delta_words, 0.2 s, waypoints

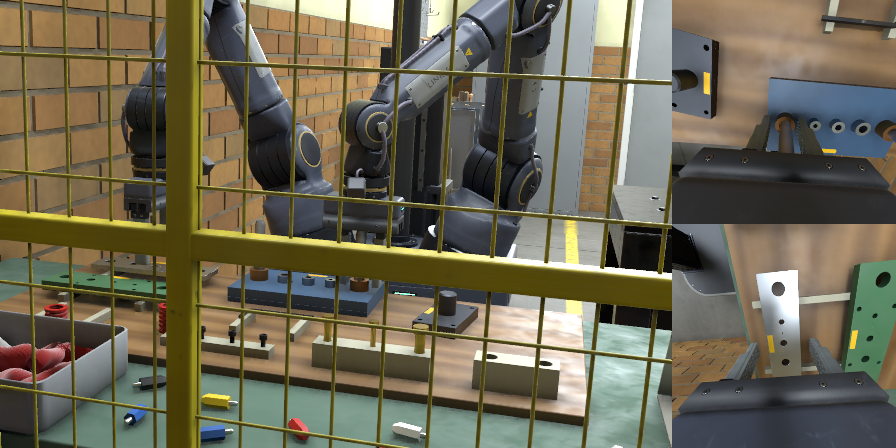R -275 319 1306, 0 100 0, -26 0 -97, 72. L 48 321 1204, 0 100 0, -97 0 26, 37. Base. Camera 376, 1 20 98, 100 -4 0

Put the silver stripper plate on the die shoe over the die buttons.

R down 12 B500500500
